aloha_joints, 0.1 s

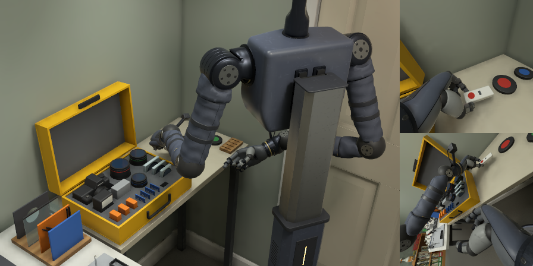R joints -24 12 -35 104 69 -48 22, 175 112 159, -51 85 -9, 78 42 -47, 35, tips 15 12 124, 15 81 125, 7 44 74, -10 41 66, -21 39 59. L joints -4 17 -10 86 7 -33 50, 517 242 51, 26 -38 -89, -88 -47 -6, 13, tips 16 -27 124, 15 -66 125, 7 -44 68, -10 -40 60, -21 -40 54. Torso joints 881. Base. Camera -1263 836 1290, 78 -32 -53, -37 -93 3
[-0.067, 0.295, -0.169, 1.509, 0.125, -0.573, 0.874, 0.13, 0.016, -0.027, 0.124, 0.015, -0.066, 0.125, 0.007, -0.044, 0.068, -0.010, -0.040, 0.060, -0.021, -0.040, 0.054, -0.427, 0.216, -0.605, 1.824, 1.203, -0.831, 0.380, 0.37, 0.015, 0.012, 0.124, 0.015, 0.081, 0.125, 0.007, 0.044, 0.074, -0.010, 0.041, 0.066, -0.021, 0.039, 0.059, 0.881, 0.000, 0.000, 0.000]

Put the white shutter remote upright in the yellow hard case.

[-0.116, 0.347, -0.190, 1.651, 0.071, -0.632, 0.823, 0.00, 0.017, -0.045, 0.119, 0.018, -0.048, 0.120, 0.007, -0.044, 0.065, -0.010, -0.041, 0.058, -0.021, -0.041, 0.052, -0.426, 0.216, -0.605, 1.823, 1.202, -0.831, 0.381, 0.37, 0.015, 0.012, 0.124, 0.015, 0.081, 0.125, 0.007, 0.044, 0.074, -0.010, 0.041, 0.065, -0.021, 0.039, 0.059, 0.881, 0.000, 0.000, 0.000]
